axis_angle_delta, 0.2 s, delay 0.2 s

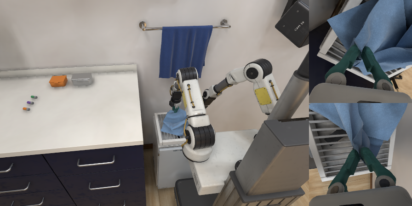R 428 59 708, 21 27 -94, 94 19 27, 2. L 516 171 666, 1 0 -100, -91 -42 -1, 2. Camera -406 436 1523, 76 -10 -64, -12 -99 1

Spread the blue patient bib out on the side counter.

right position: -0.7 -4.1 2.8; rotation: -0.69 0.42 0.59 9.2; gripper: 0.4
left position: -1.9 2.5 4.1; rotation: -0.01 -0.01 1.00 17.6; gripper: 0.1
